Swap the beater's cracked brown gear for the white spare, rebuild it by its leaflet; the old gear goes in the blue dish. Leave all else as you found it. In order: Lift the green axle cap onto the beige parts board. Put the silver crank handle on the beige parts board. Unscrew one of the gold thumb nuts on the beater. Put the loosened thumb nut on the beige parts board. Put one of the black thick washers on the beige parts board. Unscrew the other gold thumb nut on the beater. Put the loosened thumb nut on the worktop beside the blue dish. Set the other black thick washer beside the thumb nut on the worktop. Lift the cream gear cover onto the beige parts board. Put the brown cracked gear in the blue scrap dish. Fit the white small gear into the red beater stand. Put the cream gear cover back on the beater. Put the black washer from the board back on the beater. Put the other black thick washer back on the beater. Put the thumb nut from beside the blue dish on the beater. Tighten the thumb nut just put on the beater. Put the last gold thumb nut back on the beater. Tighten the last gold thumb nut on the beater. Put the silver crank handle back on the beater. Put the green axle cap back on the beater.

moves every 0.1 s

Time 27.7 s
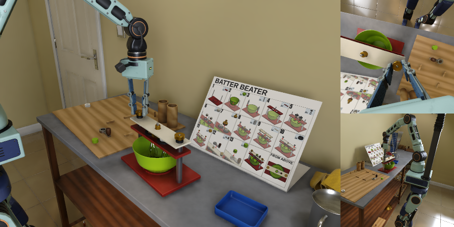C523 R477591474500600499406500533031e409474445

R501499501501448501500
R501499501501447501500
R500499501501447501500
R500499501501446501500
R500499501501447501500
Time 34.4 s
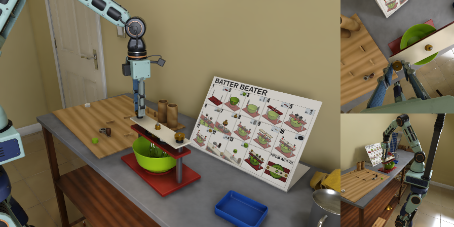C523 R477591474500600500550500413031e401478467

R500500500500445500500
R500500500500445500500
R500500500501445500500
R500500500501444500500
R500500500501445500500
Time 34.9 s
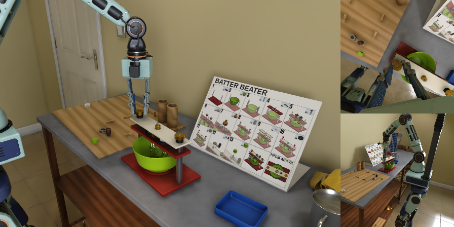C523 R477591474500600500600500499031e403476459

R501500500501444500500
R501500500501444500500
R501500500500445500500
R501500500500445500500
R501500500501445500500
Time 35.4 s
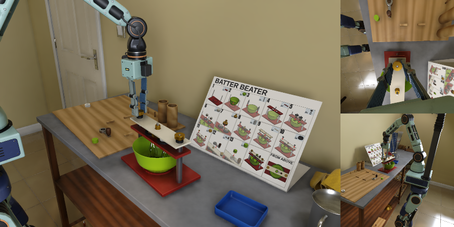C523 R477590474500600500551500586031e406475453

R501500500501445500500
R501500500501444500500
R501500500501445500500
R501500501501444500500
R501500501501444500500
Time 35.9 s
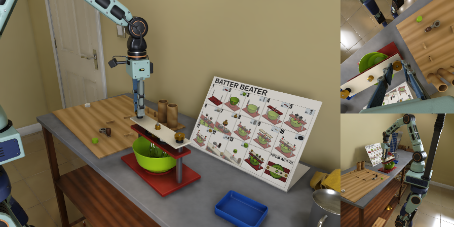C523 R477590474500600499451501587031e408474447

R501500501501445500500
R501500501501445500500
R501500501501445500500
R501500501501445501500
R501500501501444501500
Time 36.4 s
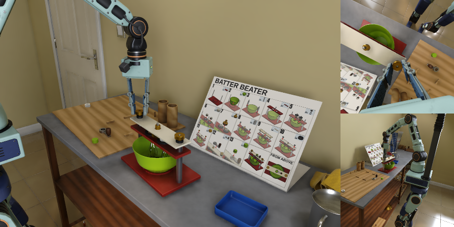C523 R477590474500600499400500502031e410474442

R500500501501445501500
R500500501501445501500
R500500501501445501500
R500500501501445500500
R500500501500444500500
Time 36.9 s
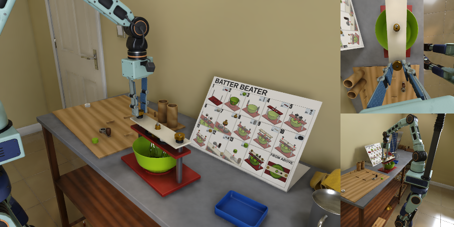C523 R477590474500600500448500415031e413475436

R500500501500445500500
R500500501501445500500
R500500501501447500500
R500500500501457500500
R500500500501472500515e505503489
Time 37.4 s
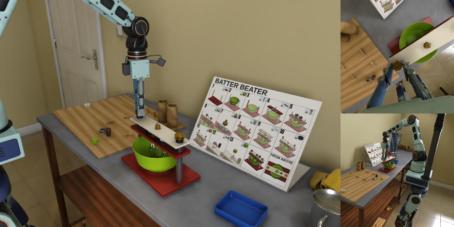C523 R477590474500600499540499408031e416476430

R500500500501486500512
hold
R500500500500500500500
hold
hold
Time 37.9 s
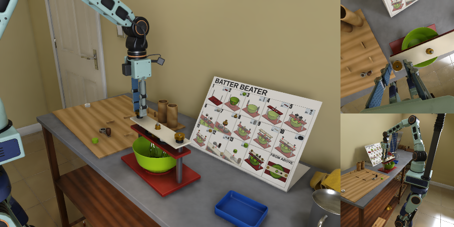C523 R478590474500600500551500414043e417477429

hold
R499501500500523500500
R499501500500546500500
R500500501500555500500
R500500500500556501500
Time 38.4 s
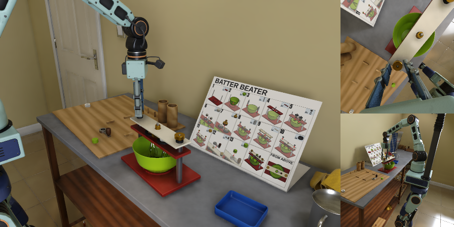C523 R477591475500600500489500401043e415476432

R500500500500555501500
R500499500499556500500
R500499500499556500500
R500500500500555500500
R500501499500555500500
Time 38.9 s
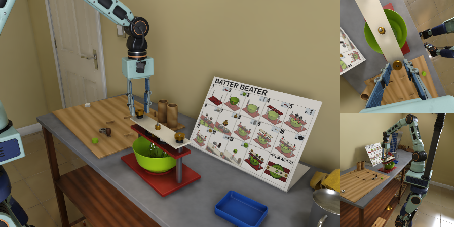C523 R477591474500600500408500460043e412475438

R500500500500554500500
R500500501500555500500
R500500500499556501500
R500500500499556501500
R500500500500555500500
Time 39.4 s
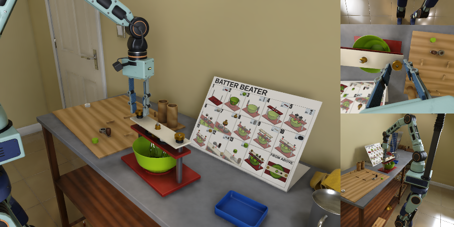C523 R477591475499600500419500559043e410474444

R500500500500555500500
R500500500500556500500
R500500500499556500500
R500500500499555500500
R500500500500555500500
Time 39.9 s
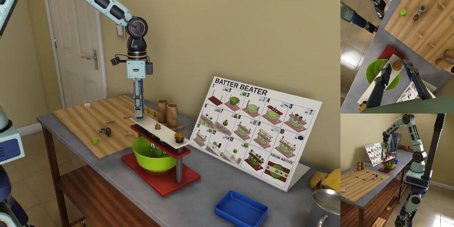C523 R477590474500600500510500600043e407474450

R500500500500556500500
R500500500500556500500
R500500500500556500500
R500500500500556500500
R500500500500555500500
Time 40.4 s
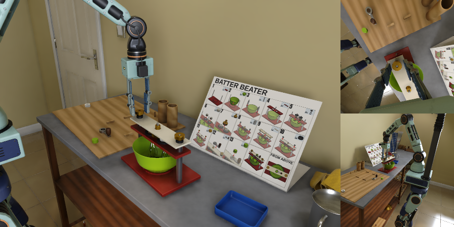C523 R477590474501600500591499541043e404475455

R500500500499554501500
R500500500499555501500
R500500500500556500500e497502509
R500500500500555499500
R500500499499556500500
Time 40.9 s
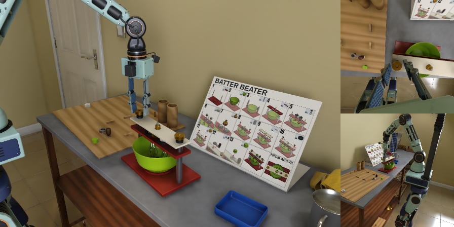C523 R477590474500600500582500442043e402476461

R500501500499553500500
R500500501500542500500
R500500500500528500500
R500500499500514500500
hold
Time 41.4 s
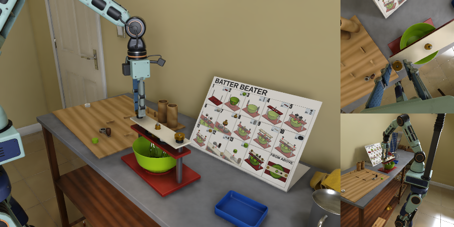C523 R477590474500600500538500407043e401478467

hold
R500500500500500500460
R500500500500500500460
R500500500500500500460
R500500500500500500463
hold
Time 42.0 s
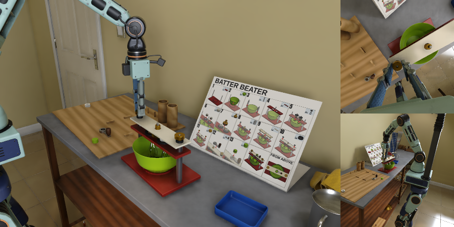C523 R477590474500600500538500407031e401478467

R500500500
hold
hold
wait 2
R500500500500476500500
R500500500500453500500
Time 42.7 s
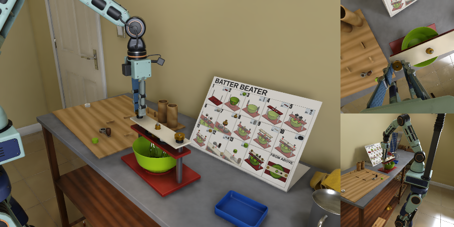C523 R477590474500600500559500419031e401478465

R500500500500446500500
R500500500500445500500
R500500500500445500500
R500500500501445500500
R500500500501445500500
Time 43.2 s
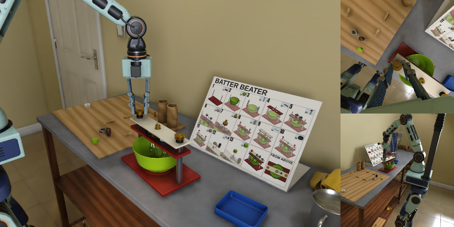C523 R477590474500600500600500499031e403475458

R501500500501445500500
R501500500500445500500
R501500500500444500500
R501500500501444500500
R501500500501445500500
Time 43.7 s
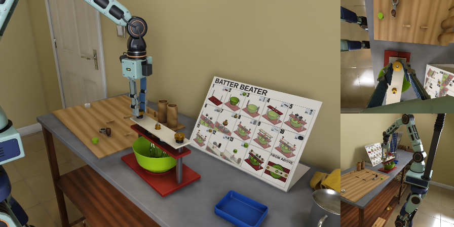C523 R477590474500600500543500590031e406474452

R501500500501445500500
R501500500501444500500
R501500501501444500500
R501500501501445500500
R501500501501445500500
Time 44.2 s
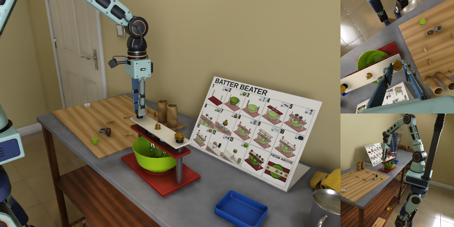C523 R477590474500600499443501582031e408474447

R501500501501444500500
R501500501501444500500
R501500501501445500500
R501500501501445501500
R501500501501445501500
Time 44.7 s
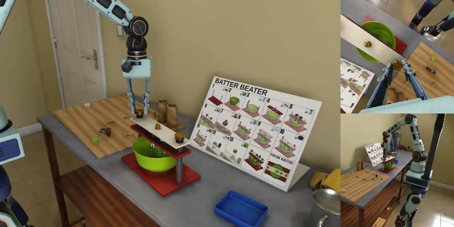C523 R477590474500600499400500492031e410474441

R500500501501444501500
R500500501501445501500
R500500501501445500500
R500500501501444500500
R500500501500444500500
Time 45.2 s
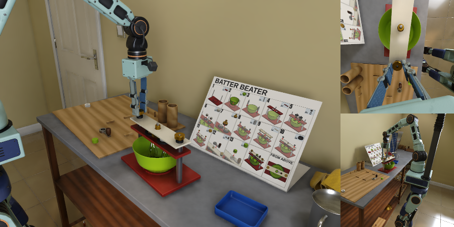C523 R477590474500600499456500410031e413475436

R500500501500445500500
R500500501501444500500
R500500501501447500500
R500500500500458500500
R500500500501472500514e506504487
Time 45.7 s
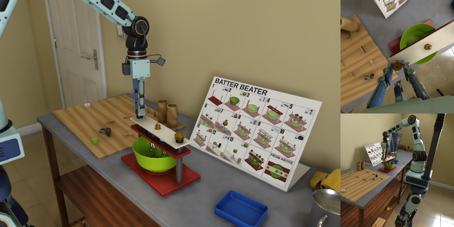C523 R477590474500600499544499410031e416476430

R500500500501486500512
hold
hold
hold
hold
R500500500500523500500
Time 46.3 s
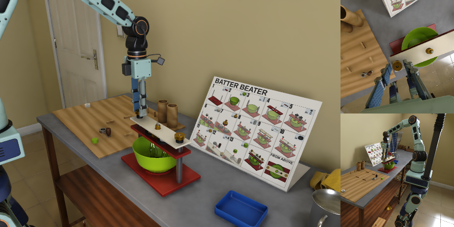C523 R477590474500600500551500414043e417477427

R500500500499546500500
R500500500499555500500
R500500500500556500500
R500500500500556500500
R500500500500555501500
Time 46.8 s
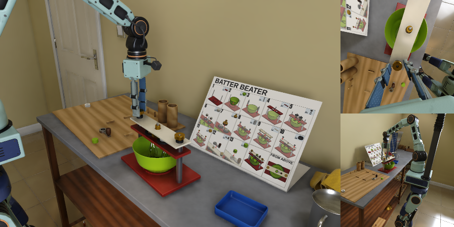C523 R477590474500600500458500409043e414475434

R500500500500555500500
R500500500499555500500
R499499500499556500500
R500500500500556500500
R500500500500555500500
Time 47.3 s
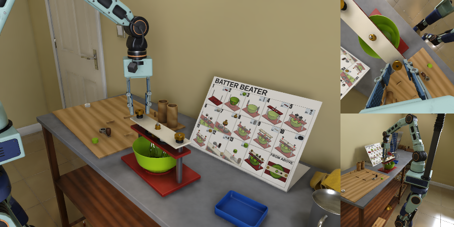C523 R477590474500600500400500490043e411474440

R500500500500555500500
R500500501500555500500
R500500500500556501500
R500500500500555501500
R501500500499555500500
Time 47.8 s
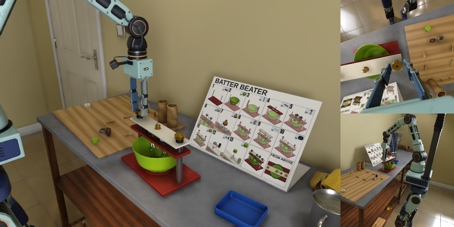C523 R477590474500600501442499581043e409474445

R500500500499555500500
R500500500500556500500
R500500499500556500500
R500500500500555500500
R500500500500554500500
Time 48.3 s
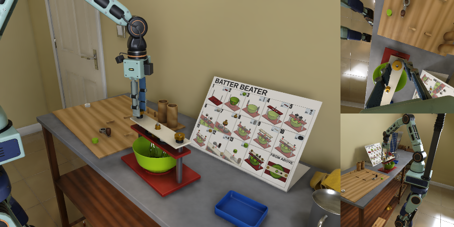C523 R477590474500600501541499591043e406474451

R500500500499555500500
R500500500499555500500
R500500501500556500500
R500500500500555500500
R500500499500555500500e498502508
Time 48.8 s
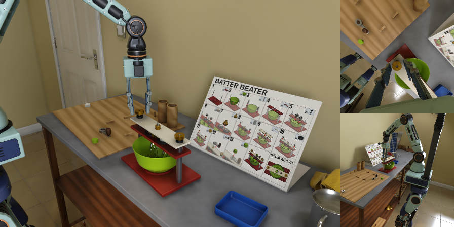C523 R477590474500600500599500511043e404475457

R500500500500555500500
R500500500500556500500
R500501500499555500500
R500501500499553500500
R500500500500541500500
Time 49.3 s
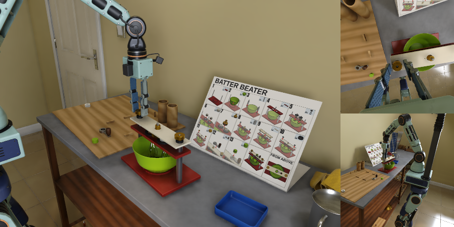C523 R477590474500600499561499421043e402477463

R500499500500528500500
R500500500500514500500
hold
hold
R500500499500500500460
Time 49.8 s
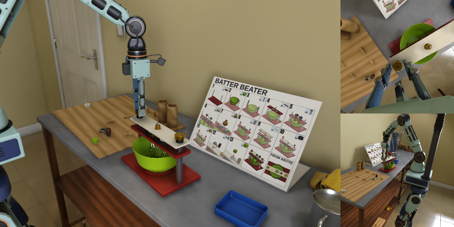C523 R478590475500600500538500408043e401478465

R500500500500500500460
R500500500500500500460
hold
hold
hold
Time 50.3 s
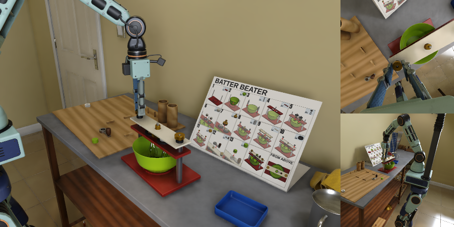C523 R478590474500600500538500407030e401478465

hold
hold
R500500500500477500500
R500500500500453500500
R500500500500445500500
R500500500500445500500
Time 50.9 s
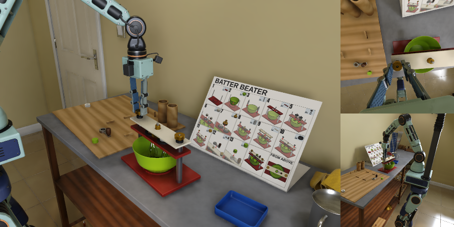C523 R477590475500600500581499441030e402476461

R500499500500445500500
R500499499500444500500
R500499499501445500500
R501499499501444500500
R501499499500445500500
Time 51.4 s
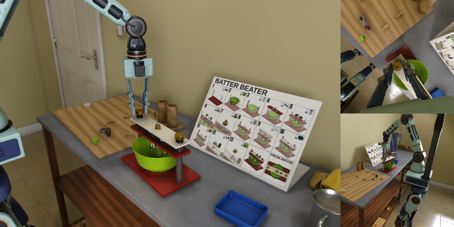C523 R477590475500600500592500540030e405475455

R501499500500445500500
R501499500501444500500
R501499500501444500500
R501499500501444500500
R502499500501445499500
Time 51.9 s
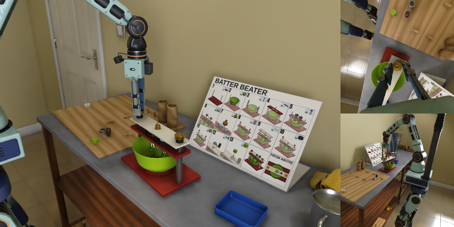C523 R477590474500600500512500599030e407474449

R502499500501445499500
R502499501501445500500
R502499501501445500500
R501499501501444500500
R501499501501445500500
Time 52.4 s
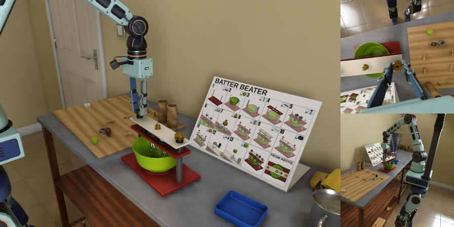C523 R477590474500600499420500561030e409474444

R501499501501444500500
R501498502501444500500
R501498502501445500500
R500498502501445501500
R500498502501444501500
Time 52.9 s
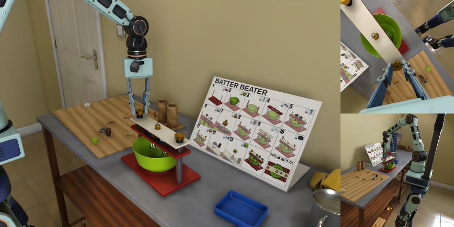C523 R477590474500600499408500461030e411474439

R500498502501445500500
R500498501501444500500
R500498501501444500500
R500498501501444500500
R499498501501445500500e507503485
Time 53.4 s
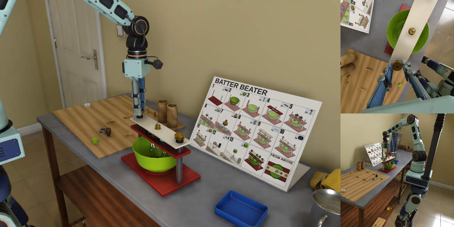C523 R478590474500600499477499403030e414476433

R499498501501447500500
R499498500501458500500
R500500500500473500500e505504490
R500500500500486501500
hold
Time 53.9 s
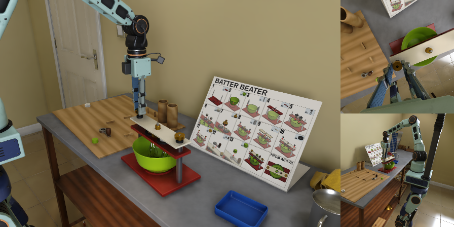C523 R477589474500600500550500414030e417477427

hold
hold
R500491500e497499495
R500483500e496498491
R500486499e497498494
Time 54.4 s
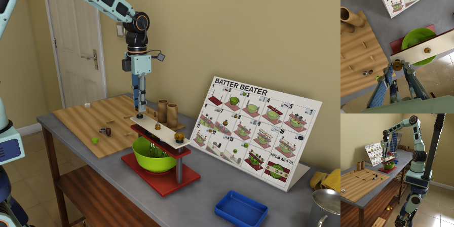C523 R477587475500600500551500414030e417477425

R500495500e499499498
Re500500499
hold
R499498500500501500500
R496492503500507500500
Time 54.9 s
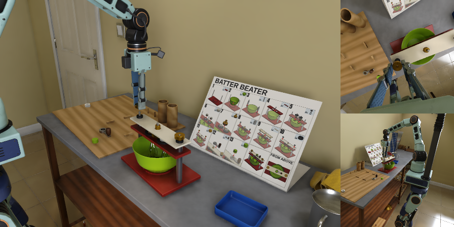C523 R477584475500600500550500413030e416477424

R492487507500515500500
R486490511499529500500
R481497515499542500500
R480502516499547500500
R480505516500547500500
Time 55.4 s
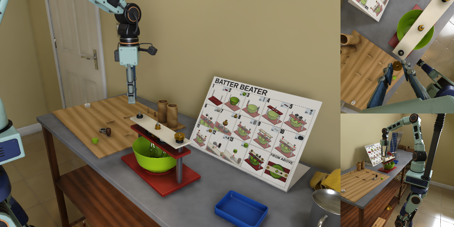C523 R469581481500600499493499400030e409472431

R481511515500542500500
R481519514500536500500
R483531514500531500500
R485541513500528500500
R486547511500527500500
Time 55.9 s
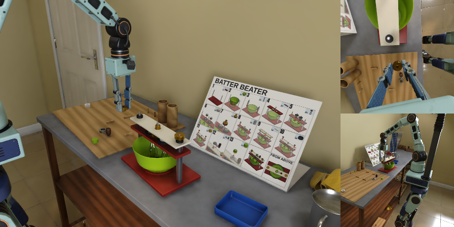C523 R460595488500600499433499426030e410473439

R487548510500527500500
R486549510500528500500
R488547510500527500500
R489544508500523500500
R491538506500518499500
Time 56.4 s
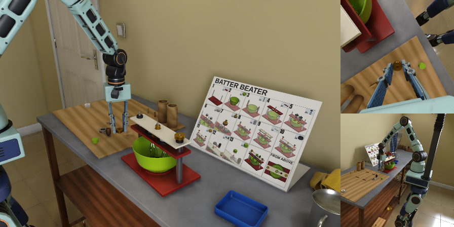C523 R454618493499600499407499463030e419482452

R495529503501510499500
R498519501
R500512500500501500500
R500509500
R500505501
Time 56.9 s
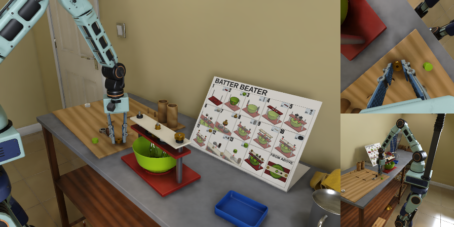C523 R452631494499600500403499475030e422488458

R500502500
hold
hold
R500502500500500500516
hold
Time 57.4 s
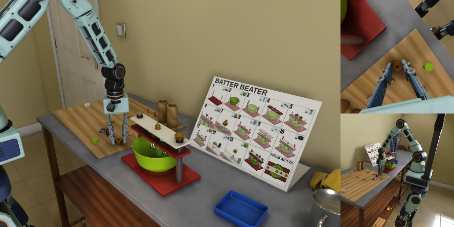C523 R452632494500600500403500475036e422488458

hold
hold
R501493500
R501482500
R502469498500503500496
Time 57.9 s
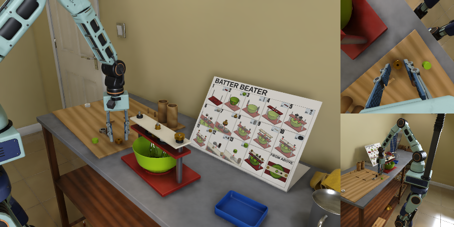C523 R452627494500600500403500476046e421486456

R504457496500509500500
R507451494500513500500
R508449494500514501500
R508448494500515501500
R508449494500515501500
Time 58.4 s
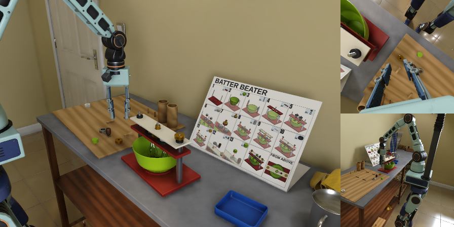C523 R455603491500600500400500497042e408474447

R509451493500516500500
R510453492499517501500
R514465489499524501500
R520481485499536501500
R524493481500544501500
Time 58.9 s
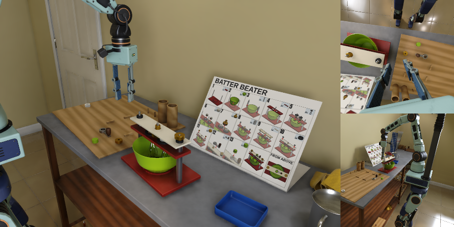C523 R462582486500600500409500540042e400469442

R526499480500548500500
R525501480499549500500
R525501480499549500500
R521504483500540500500
R513509488500524500500
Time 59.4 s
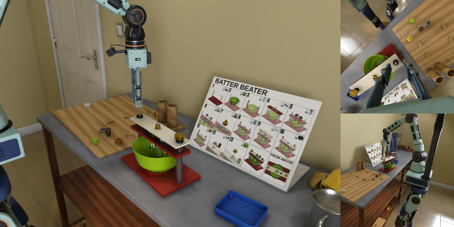C523 R476583475499600501476499597042e405472443

R507510494500512499500
hold
hold
hold
R500510500
